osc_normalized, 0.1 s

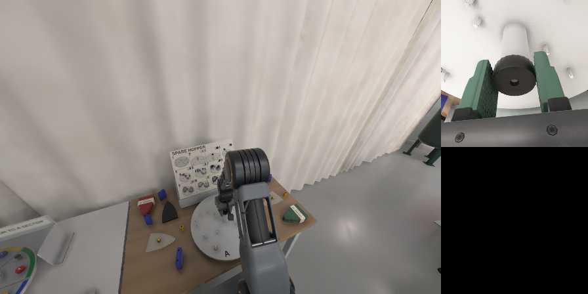R 458 -78 931, 0 0 -100, 0 100 0, 39. Base. Camera 22 132 1643, 78 -33 -54, -39 -92 0

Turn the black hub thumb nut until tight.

[0.000, 0.000, 0.000, 0.000, 0.000, 0.000, -0.15, 0.000, 0.000, 0.000]
